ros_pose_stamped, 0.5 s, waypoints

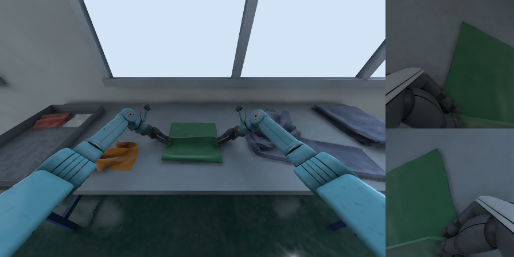R 643 -123 31, -25 90 -35, 53 -17 -83, 0, tips 16 37 127, 22 51 126, 4 47 125. L 651 122 31, -26 -90 -36, -53 -18 83, 0, tips 12 -36 125, 21 -48 125, 3 -48 124. Base. Head 0 40. Camera 182 0 500, 77 0 -64, 0 -100 0
right_pose: {position: {x: 0.6429, y: -0.1228, z: 0.0310}, orientation: {x: -0.764, y: -0.304, z: -0.059, w: 0.566}}
right_gripper: {position: 0.0000}
right_thumb: {thumb_x: 0.0159, thumb_y: 0.0368, thumb_z: 0.1269}
right_index: {index_x: 0.0221, index_y: 0.0512, index_z: 0.1260}
right_middle: {middle_x: 0.0040, middle_y: 0.0468, middle_z: 0.1248}
left_pose: {position: {x: 0.6505, y: 0.1222, z: 0.0313}, orientation: {x: 0.764, y: -0.306, z: 0.058, w: 0.564}}
left_gripper: {position: 0.0000}
left_thumb: {thumb_x: 0.0121, thumb_y: -0.0364, thumb_z: 0.1250}
left_index: {index_x: 0.0214, index_y: -0.0483, index_z: 0.1250}
left_middle: {middle_x: 0.0027, middle_y: -0.0481, middle_z: 0.1244}
base: {forward: 0.0000, left: 0.0000, turn_left: 0.000}
head: {pan: 0.000, tilt: 0.699}

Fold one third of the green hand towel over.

right_pose: {position: {x: 0.6381, y: -0.1226, z: 0.0392}, orientation: {x: -0.764, y: -0.303, z: -0.059, w: 0.566}}
right_gripper: {position: 0.0061}
right_thumb: {thumb_x: 0.0145, thumb_y: 0.0355, thumb_z: 0.1238}
right_index: {index_x: 0.0213, index_y: 0.0598, index_z: 0.1251}
right_middle: {middle_x: 0.0040, middle_y: 0.0609, middle_z: 0.1258}
left_pose: {position: {x: 0.6440, y: 0.1220, z: 0.0378}, orientation: {x: 0.764, y: -0.305, z: 0.058, w: 0.566}}
left_gripper: {position: 0.0171}
left_thumb: {thumb_x: 0.0160, thumb_y: -0.0295, thumb_z: 0.1240}
left_index: {index_x: 0.0205, index_y: -0.0660, index_z: 0.1248}
left_middle: {middle_x: 0.0048, middle_y: -0.0648, middle_z: 0.1245}
base: {forward: -0.0001, left: 0.0000, turn_left: 0.000}
